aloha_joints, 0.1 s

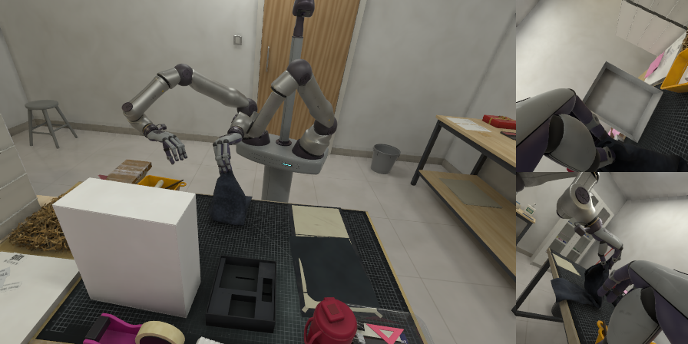R joints 29 44 71 50 84 -123, 501 -303 119, 12 55 -82, 18 80 57, 75, tips 17 5 137, 27 97 138, 5 97 138, -16 98 134. L joints -37 51 121 -127 76 129, 572 -40 182, 59 37 -72, -80 17 -57, 1, tips 17 -38 138, 23 -55 138, 6 -54 139, -12 -53 134. Camera 1281 368 654, -81 -31 -50, -40 91 7
[-0.648, 0.885, 2.109, -2.211, 1.331, 2.257, 0.01, 0.017, -0.038, 0.138, 0.023, -0.055, 0.138, 0.006, -0.054, 0.139, -0.012, -0.053, 0.134, 0.501, 0.774, 1.245, 0.877, 1.470, -2.155, 0.71, 0.017, 0.005, 0.137, 0.027, 0.097, 0.138, 0.005, 0.097, 0.138, -0.016, 0.098, 0.134]

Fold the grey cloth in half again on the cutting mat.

[-0.672, 0.913, 2.139, -2.190, 1.402, 2.293, 0.00, 0.018, -0.058, 0.131, 0.022, -0.045, 0.133, 0.005, -0.048, 0.136, -0.012, -0.054, 0.134, 0.501, 0.774, 1.245, 0.877, 1.470, -2.155, 0.71, 0.017, 0.005, 0.136, 0.027, 0.096, 0.138, 0.005, 0.097, 0.138, -0.016, 0.098, 0.134]
